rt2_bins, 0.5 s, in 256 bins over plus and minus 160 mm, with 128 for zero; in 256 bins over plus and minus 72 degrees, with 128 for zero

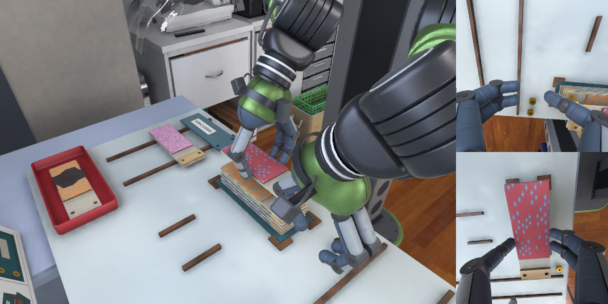R 462 152 106, 0 0 -100, -100 0 0, 53, tips 0 -35 145, 12 35 146, -12 35 146. L 514 316 104, 0 0 -100, 0 -100 0, 34, tips 0 26 129, 12 -25 131, -12 -25 131. Base. Camera 749 465 446, -46 -66 -60, -81 59 -3

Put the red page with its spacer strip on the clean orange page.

0 128 127 127 128 128 128 178 128 128 128 128 128 128 128 128 128 128 128 128 128 128 128 186 128 128 128 128 128 128 128 128 128 128 128 128
